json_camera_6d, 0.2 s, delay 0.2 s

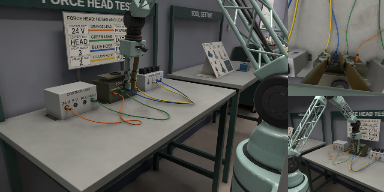R -73 -66 1226, -7 93 35, -63 23 -74, 30. Camera 1234, 0 -96 -29
{"arm": {"position": [-0.073, -0.066, 1.226], "rotation": [0.774, 0.273, -0.571, -0.629, 0.230, -0.742], "gripper": 0.030}}

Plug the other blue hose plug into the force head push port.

{"arm": {"position": [-0.039, -0.140, 1.175], "rotation": [0.776, 0.233, -0.586, -0.629, 0.227, -0.743], "gripper": 0.046}}
